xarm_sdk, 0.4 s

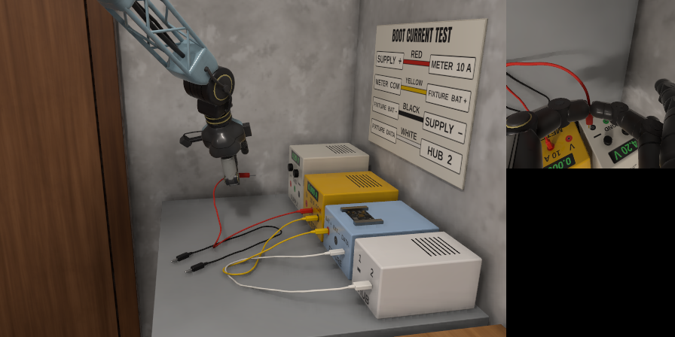R 911 306 928, 38 30 -88, 41 79 45, 0, tips 0 -14 158, 30 96 176, 0 9 160, -30 95 176. Camera 390 -631 1261, 50 82 -28, 85 -52 0
arm.set_servo_cartesian([910.8, 306.4, 927.6, 152.8, 10.2, 147.4])
arm.set_gripper_position(0)
arm.move_thumb(0.0, -13.7, 157.8)
arm.move_index(30.3, 95.5, 176.1)
arm.move_middle(0.0, 8.9, 160.4)
arm.move_ring(-30.3, 95.2, 176.1)

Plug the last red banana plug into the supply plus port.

arm.set_servo_cartesian([975.9, 346.8, 897.8, 133.4, 6.6, 144.5])
arm.move_thumb(0.0, -6.8, 153.7)
arm.move_index(30.3, 94.5, 176.1)
arm.move_middle(0.0, -3.1, 153.4)
arm.move_ring(-30.3, 95.5, 175.8)
